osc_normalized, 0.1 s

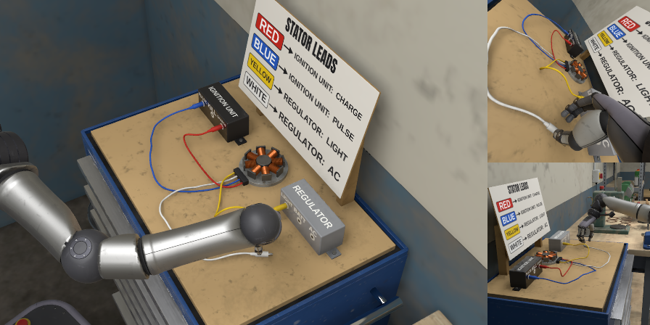R 369 -565 39, -1 0 -100, 85 52 0, 22, tips 12 22 104, 20 56 105, 5 57 105, -9 33 55. Base. Camera -227 -1091 1067, 51 49 -71, 69 -72 0

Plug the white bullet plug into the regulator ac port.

[-0.001, 0.003, 0.001, 0.001, 0.001, -0.100, 0.46, 0.000, 0.000, 0.000, 0.000, 0.000, 0.000, 0.000, 0.000, 0.000, 0.000, 0.000, 0.000, 0.000, 0.000, 0.000]
